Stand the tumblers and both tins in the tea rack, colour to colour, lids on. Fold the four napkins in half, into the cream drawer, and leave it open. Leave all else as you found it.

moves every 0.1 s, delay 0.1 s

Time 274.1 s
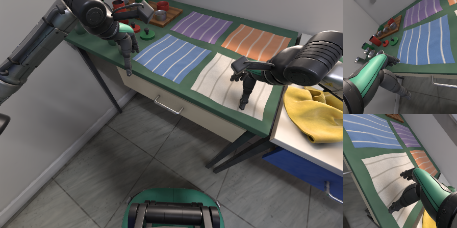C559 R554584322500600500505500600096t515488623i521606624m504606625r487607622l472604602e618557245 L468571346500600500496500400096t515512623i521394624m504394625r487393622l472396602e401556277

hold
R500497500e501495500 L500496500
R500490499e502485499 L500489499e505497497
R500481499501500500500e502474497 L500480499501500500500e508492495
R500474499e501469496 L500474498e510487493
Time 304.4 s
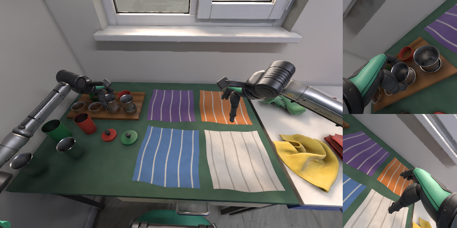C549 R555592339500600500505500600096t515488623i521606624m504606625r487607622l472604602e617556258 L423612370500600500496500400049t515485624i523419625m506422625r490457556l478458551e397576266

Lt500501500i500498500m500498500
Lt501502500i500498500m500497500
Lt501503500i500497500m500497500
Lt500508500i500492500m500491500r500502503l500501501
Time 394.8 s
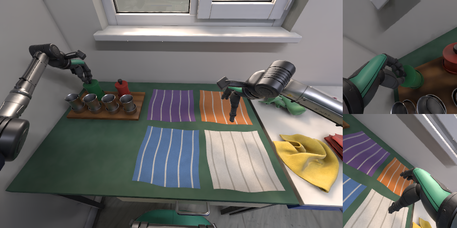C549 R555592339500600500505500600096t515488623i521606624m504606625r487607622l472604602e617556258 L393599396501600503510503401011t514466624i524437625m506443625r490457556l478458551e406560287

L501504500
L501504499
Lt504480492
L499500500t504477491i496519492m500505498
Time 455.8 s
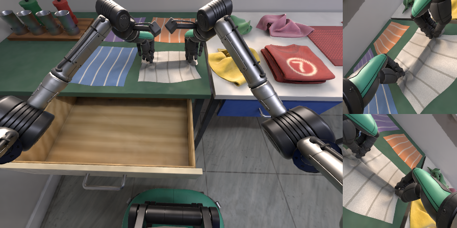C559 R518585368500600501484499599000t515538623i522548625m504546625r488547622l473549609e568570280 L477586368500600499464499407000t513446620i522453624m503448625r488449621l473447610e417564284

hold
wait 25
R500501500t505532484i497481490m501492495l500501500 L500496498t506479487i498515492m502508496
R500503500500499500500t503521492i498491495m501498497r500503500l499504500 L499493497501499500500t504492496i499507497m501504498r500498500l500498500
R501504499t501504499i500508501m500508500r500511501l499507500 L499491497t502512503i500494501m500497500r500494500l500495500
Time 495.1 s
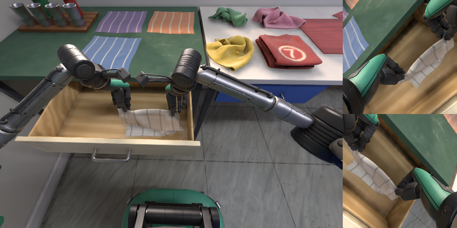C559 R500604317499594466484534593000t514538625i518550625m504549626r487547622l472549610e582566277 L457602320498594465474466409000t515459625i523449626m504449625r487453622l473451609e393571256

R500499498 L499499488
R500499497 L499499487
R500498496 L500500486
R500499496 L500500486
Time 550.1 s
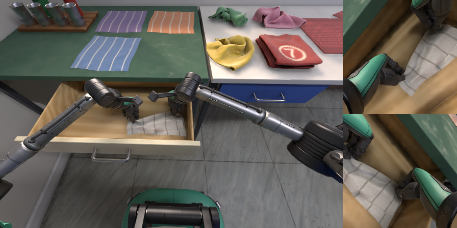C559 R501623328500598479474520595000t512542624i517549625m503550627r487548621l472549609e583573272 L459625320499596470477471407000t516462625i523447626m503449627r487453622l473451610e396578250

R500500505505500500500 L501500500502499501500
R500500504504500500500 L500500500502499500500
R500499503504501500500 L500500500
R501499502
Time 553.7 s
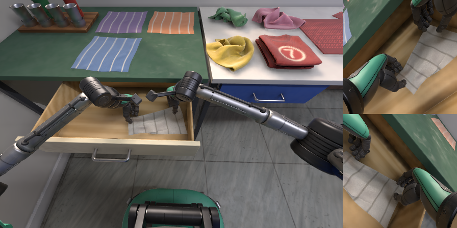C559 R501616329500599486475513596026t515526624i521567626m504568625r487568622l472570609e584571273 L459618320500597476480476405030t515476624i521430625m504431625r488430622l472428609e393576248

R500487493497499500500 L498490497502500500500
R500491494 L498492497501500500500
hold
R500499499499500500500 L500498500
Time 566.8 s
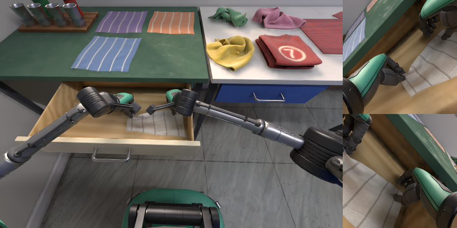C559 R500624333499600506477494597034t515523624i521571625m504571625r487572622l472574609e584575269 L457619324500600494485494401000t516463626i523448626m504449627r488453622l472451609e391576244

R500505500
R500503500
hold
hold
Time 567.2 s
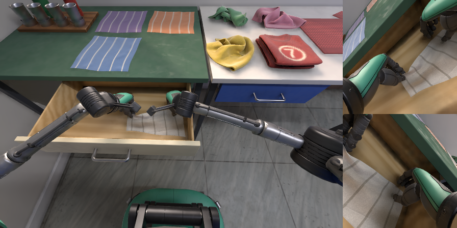C559 R500626333499600506477494597034t515522624i521571625m504571625r487572622l472574609e584575270 L457619324500600494485494401000t516463626i523448626m504449627r488453622l472451609e391576244

hold
R500501500
hold
R500502500
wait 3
R500502500
hold
hold
R500502498501500500500t500503500i500497500m500497500r500497500l500497500
R501502496t501505500m500499500r500494500l500494500
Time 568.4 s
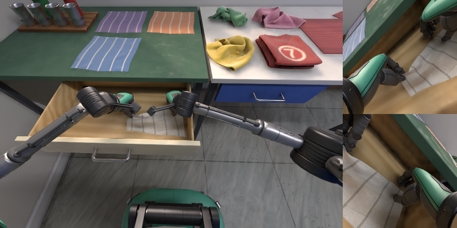C559 R500626333499600505477494597034t515522624i521571625m504571625r487572622l472574609e584575270 L457619324500600494485494401000t516463626i523448626m504449627r488453622l472451609e391576244

R501502495502500500500t501502500m500498500r500498500l500498500
R501502496t501504500i500495500m500495500r500495500l500495500
R501502496502500501500i500495500r500495500l500495500
R502502496502500501500t500503501i500494500m500495500r500494500l500494500
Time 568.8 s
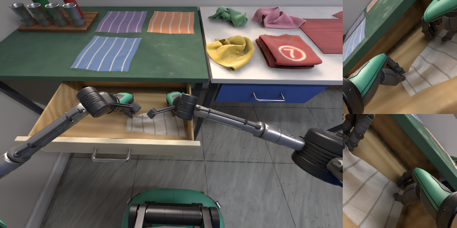C559 R500626332499600507477492597026t515527624i521567626m504568625r487567622l472569609e585575269 L457619324500600494485494401000t516463626i523448626m504449627r488453622l472451609e391576244

R502502495502500501500t501503501i500494500m500495500r500495500l500495500
R502502495502500500500t500503501i500494500m500495500r500494500l501494500
R502503495503500500500t500504500i500495500m500495500
R501503495503500501500t500504500i500494500m500495500r500494500l500495500
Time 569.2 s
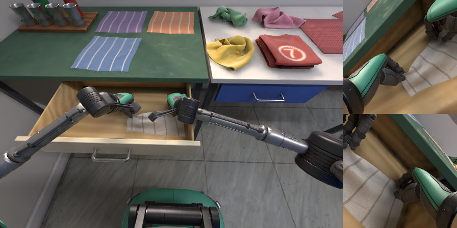C559 R501626331497599510477490597013t515532624i521559626m504561625r487560622l472561609e587576267 L457619324500600494485494401000t516463626i523448626m504449627r488453622l472451609e391576244

R501503496503500501500t500504500i500494500m500495500r500494500l500495500
R501502498t500503500i500493499m500494499r500494500l500494500
Rt500503501i500493499m500494500r500494500l500494500
Rt500503500i500495499m500495500r500495500l500494500
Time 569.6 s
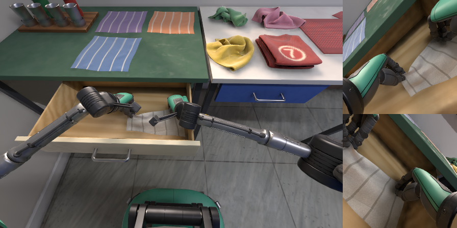C559 R501626329497599514477486596000t515539624i521551625m504554625r487551622l472554610e588577266 L457619324500600494485494401000t516463626i523448626m504449627r488453622l472451609e391576244

Rt500505500m500495500
Rt501506500m500495500
Rt501506500i499497499
Rt501507499m500499499
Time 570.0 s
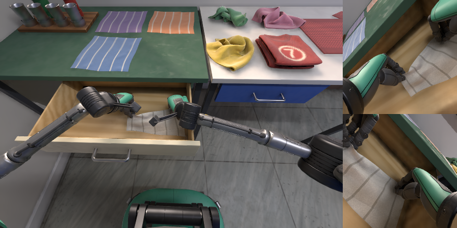C559 R501626329496599514477486596000t514540625i522550626m504549626r487547622l472549610e588577266 L457619324500600494485494401000t516463626i523448626m504449627r488453622l472451609e391576244

Rt501512496i499492497m500496498
Rt502522492i498487495m501493497
Rt503527489i498484493m501492496
hold
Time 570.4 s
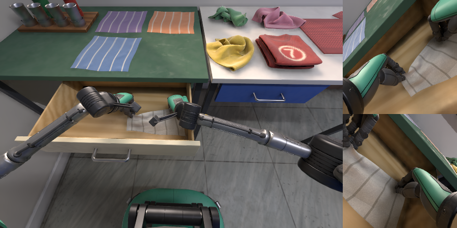C559 R501626329497599514477486596000t513544625i521550626m504547626r487547622l472549610e588577265 L457619324500600494485494401000t516463626i523448626m504449627r488453622l472451609e391576244

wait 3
R500500500
R500498500499500499500
R500496500498500499500t504518493i501489495m501496497r500502500l500503500
R500495501497500499500t503508497i502495498m500500498r500503500l500504500
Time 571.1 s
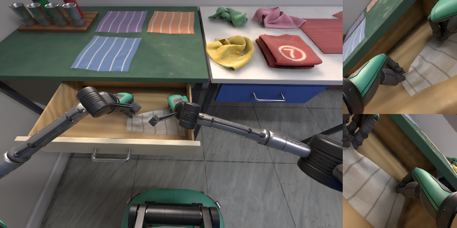C559 R501626329497599513477487596000t513544625i519550626m504548626r487547622l472549610e588577265 L457619324500600494485494401000t516463626i523448626m504449627r488453622l472451609e391576244

R500495500497500500500t502494500i502504500m500509501r500511501l499512501
R500496499497500500500t501498500i501500500m500503500r500504500l500503500
R500498498497500499500t501493500i500505500m500507500r500506499l500505499
R499499497497500499500t501498500i500501500m500501499r500500499l501500499
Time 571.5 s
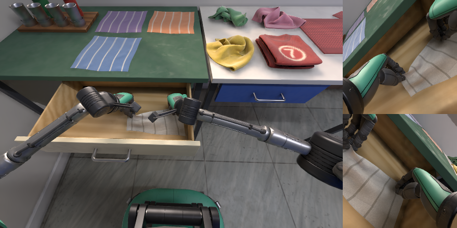C559 R501624329498600509477491597000t514541625i521553626m504554626r487555622l472556610e587576267 L457619324500600494485494401000t516463626i523448626m504449627r488453622l472451609e391576244

R499499498498500499500t501493500i500507500m500506500r500506500l500506500
R498499498498500499500t500498500i500502500m500501500r500501500l500502500
R499499498497500499500t500494500i500506500m500506500r500506500l500506500
R499499497t500499500i500501500m500501500r500501500l500501500
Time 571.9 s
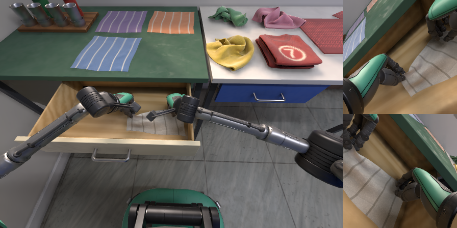C559 R500624328499600505476495597009t515535625i521559626m504559626r487559622l472561609e586575268 L457619324500600494485494401000t516463626i523448626m504449627r488453622l472451609e391576244

R500500497498500500500t500494500i500506500m500506500r500506500l500506500
R500501497498500500500t500490500i500510500m500510500r500510500l500510500
R500503499t500486500i500514500m500513500r500513500l500513500
R499506500
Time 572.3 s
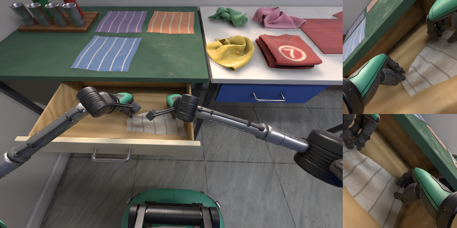C559 R500624327500600502476498597026t515527625i521567626m504568626r487568622l472570609e586575268 L457619324500600494485494401000t516463626i523448626m504449627r488453622l472451609e391576244

R499507500
R500505500
R500503500
hold
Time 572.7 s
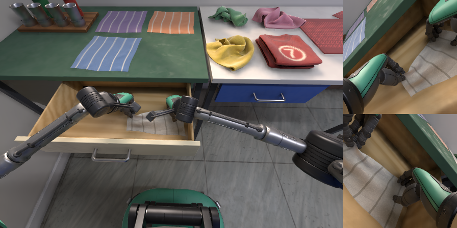C559 R500626327499600502476498597041t514519625i521575626m504574626r487574622l472576609e585576268 L457619324500600494485494401000t516463626i523448626m504449627r488453622l472451609e391576244

hold
Rt501500500
hold
hold
hold
hold
hold
Rt502500500
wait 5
R501502500499500499500
R501502500498500499500t501503500i500497500m500497500r500497500l501498500
Rt501505499i500496499m500498499r500493500l501494500
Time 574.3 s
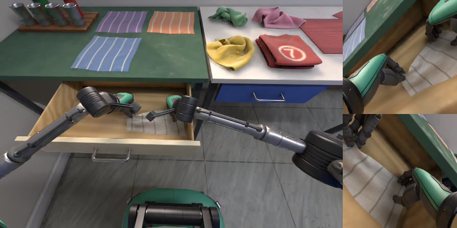C559 R500626327500600501476499597040t515519624i521575626m504574626r487574622l472576609e585576268 L457619324500600494485494401000t516463626i523448626m504449627r488453622l472451609e391576244

Rt501514497i500491498m500496498l500494500
Rt501521495i500488497m500494498r500496500l500495500
Rr500498500
R500500500t501512497i499493499m500495500r500497500l500497500
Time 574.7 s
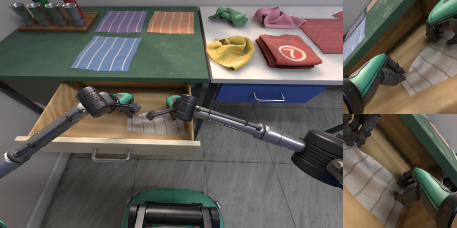C559 R500627327500600500476500597020t516533622i521566624m504569624r487568622l472570609e585576268 L457619324500600494485494401000t516463626i523448626m504449627r488453622l472451609e391576244

Rt501507498i499495499m500495500r500496500l500496500
Rt500506499i500495499m500495500r500495500l500495500
Ri500495499m500496499r500496500l500496500
Rt500505498i500494499m500496499r500496500l500496500
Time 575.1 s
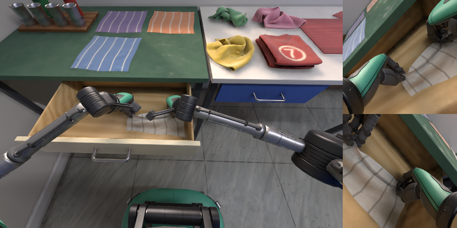C559 R500627327500600500476500597002t517544619i520559623m504563624r487563622l472565609e585576268 L457619324500600494485494401000t516463626i523448626m504449627r488453622l472451609e391576244

Rt500506498i500493499m500496500r500497500l500497500
Ri500493498r500497500l500497500
Rt500508498i500492498m500496500r500497500l500497500
Rt500509497i499491498
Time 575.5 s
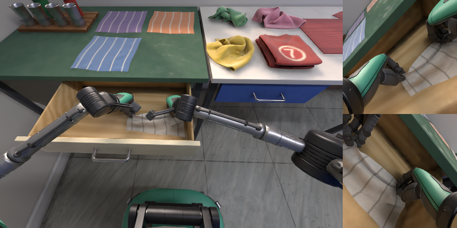C559 R500626327500600500476500597000t517544620i521558624m504559624r487558622l472560609e585576268 L457619324500600494485494401000t516463626i523448626m504449627r488453622l472451609e391576244

Rm501496499r500497500l500498500
Rt500510496i499490497m501495499l500497500
Rt501511496r500498500
Ri500489496m500495498r500498500
Rt501512495m500495498l501499500
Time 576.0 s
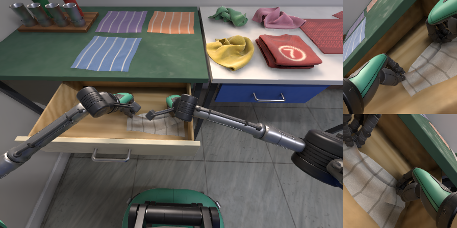C559 R500626327500600501476499597000t517544621i520558625m504558625r487555622l472556609e585576268 L457619324500600494485494401000t516463626i523448626m504449627r488453622l472451609e391576244

Ri500488496r500498500l500499500
Rl500499500
Rt500513495m500495498l500499500
Rm500494498
Rl500499500
Ri499487495r500499500
Rt501514494l500499500
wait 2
R500500499499500500500
R500498499
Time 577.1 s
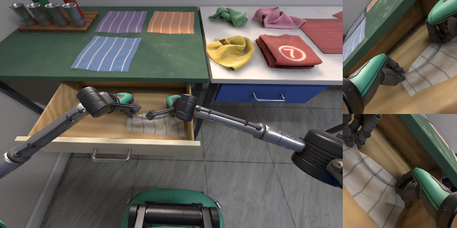C559 R500626327500600500476500597000t517544622i521557625m504557625r487552622l472553609e585576268 L457619324500600494485494401000t516463626i523448626m504449627r488453622l472451609e391576244

R500495500499499500500m501494497
R500493500
R500492500500498500500
R500492499i499491497
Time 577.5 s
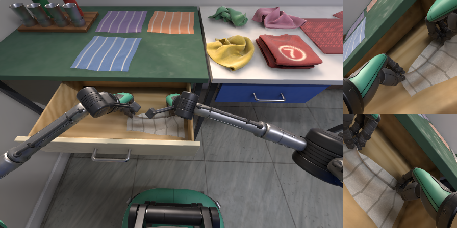C559 R500624327500600499475501597000t516547621i521554624m505555624r487552622l472553609e585575269 L457619324500600494485494401000t516463626i523448626m504449627r488453622l472451609e391576244

R500492500500498500500
R500491500500498500500r500499500l500499500
R500492499500498500500i499489496m500495499
R501492499500498500500t501512495
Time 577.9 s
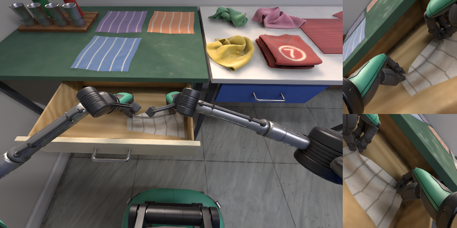C559 R500621327500600500473501596000t516547621i521554625m505555624r487551622l472553609e586574269 L457619324500600494485494401000t516463626i523448626m504449627r488453622l472451609e391576244

hold
Rt501512495m500495498r500499500l500499500
hold
Ri499488495
hold
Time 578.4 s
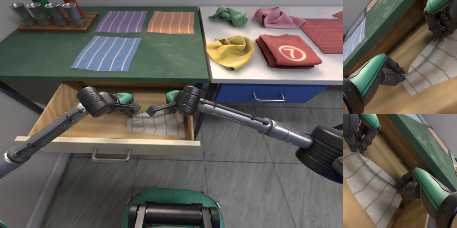C559 R500619327500600499471501596000t516548621i521554625m504554625r487550622l472552609e587574269 L457619324500600494485494401000t516463626i523448626m504449627r488453622l472451609e391576244

hold
hold
hold
hold
hold
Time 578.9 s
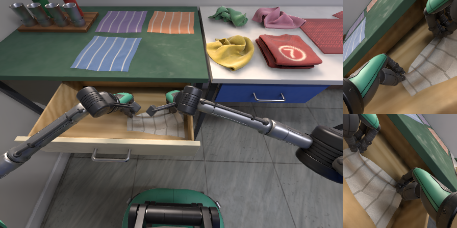C559 R500619327500600499471501596000t516548621i521554625m504554625r487550622l472552609e587574269 L457619324500600494485494401000t516463626i523448626m504449627r488453622l472451609e391576244

hold
hold
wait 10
Rt502512494
hold
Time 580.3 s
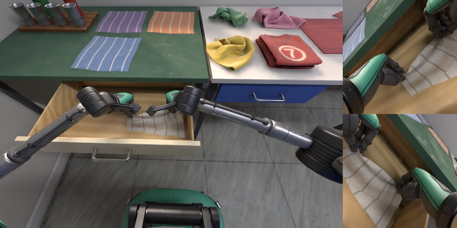C559 R500619327500600499471501596000t515547621i521554625m504554625r487550622l472552609e587574269 L457619324500600494485494401000t516463626i523448626m504449627r488453622l472451609e391576244

hold
hold
Rt502512495
hold
hold
Rr500499500
Rt502513494m500494497l501499500
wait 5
R500498498499500500500 L501497500499501500500
R500496497497500500500 L502494500498501500500
R500495496496501500500 L502490500497501500500
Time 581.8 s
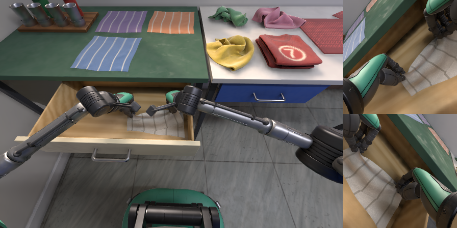C559 R500619326500600499471501596000t515548621i521554625m503554625r487549622l473551609e587574269 L457618324500600493484493401000t516463626i523448626m504449627r488453622l472451609e391576244

R500494496495501501500 L501489500496502500500
R500494495495501501500 L500488499496502500500
R500493495495501500500 L500488498496502500500
R500493494495501500500 L501488497496501500500
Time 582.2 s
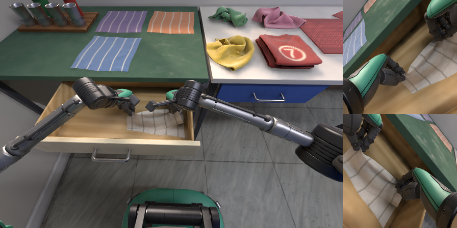C559 R500617324499600492472507596000t515548621i521554625m503554625r487549622l473551609e587573270 L457614324499599488482488402000t516463626i523448626m504449627r488453622l472451609e392575247

R500493493495500500500 L501489497496501500500
R500493492495500500500 L501490496496501500500
R500492491495501500500 L500489495496501500500
R500492490495501500500 L500489495497501500500
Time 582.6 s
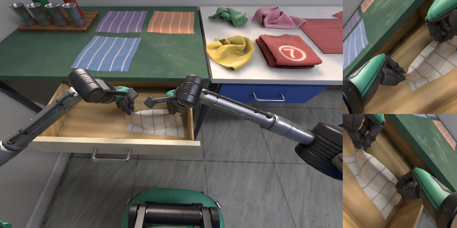C559 R500614321499599485473514595000t515548621i521554625m503554625r487549622l473551609e586572271 L458610322499599483481483403000t516463626i523449626m504449627r488453622l472451609e392574249

R500493490495501500500 L500489495497501500500
R499494491 L500491495497501500500
R499495493497500500500 L500493497
hold
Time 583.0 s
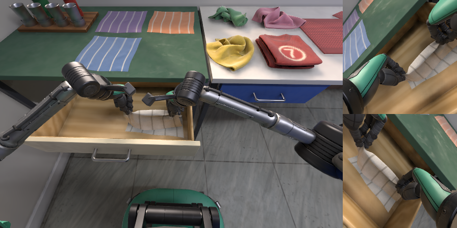C559 R500611317499598480474519595000t515548621i521554625m503554625r487549622l473551609e586572271 L458606320499598479480479404000t516463626i523449626m504449627r488453622l472451609e392573251

L500498500
hold
hold
hold
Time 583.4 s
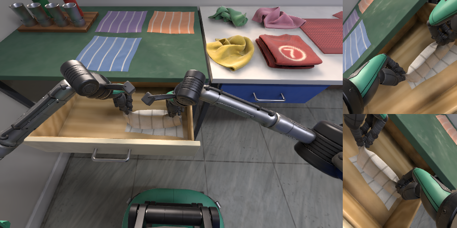C559 R500611317499598478474521594000t515548621i521554625m503554625r487549622l473551609e586572271 L458605320499598479480479404000t516463626i523449626m504449627r488453622l472451609e392573251

hold
hold
hold
hold
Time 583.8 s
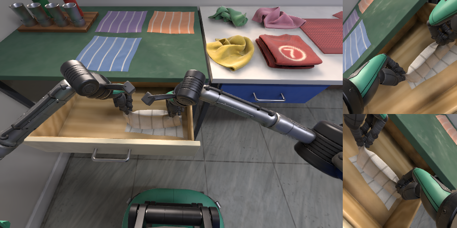C559 R500611317499598478474521594000t515548621i521554625m503554625r487549622l473551609e586572271 L458605320499598479480479404000t516463626i523449626m504449627r488453622l472451609e392573251

hold
hold
hold
hold
hold
